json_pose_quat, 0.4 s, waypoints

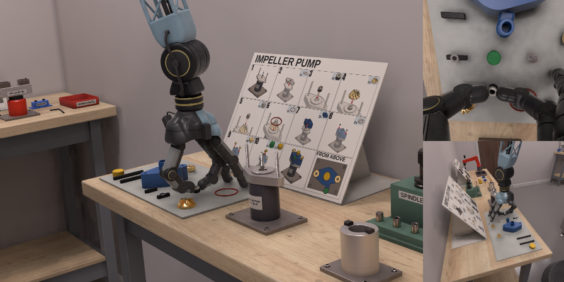R 605 -261 873, 0 0 -100, 96 27 0, 9, tips 0 -19 158, 30 100 174, 0 14 160, -30 102 173. Base. Camera 226 -1651 1334, 28 93 -24, 95 -31 -8
{"arm": {"position": [0.605, -0.261, 0.873], "rotation": [0.000, 0.602, 0.798, 0.002], "gripper": 0.009, "thumb": [0.000, -0.019, 0.158], "index": [0.030, 0.100, 0.174], "middle": [0.000, 0.014, 0.160], "ring": [-0.030, 0.102, 0.173]}, "base": [0.000, 0.000, 0.000]}

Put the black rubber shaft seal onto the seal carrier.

{"arm": {"position": [0.605, -0.261, 0.875], "rotation": [-0.001, 0.602, 0.798, 0.000], "gripper": 0.000, "thumb": [0.000, -0.017, 0.157], "index": [0.030, 0.103, 0.172], "middle": [0.000, 0.009, 0.158], "ring": [-0.030, 0.103, 0.172]}}
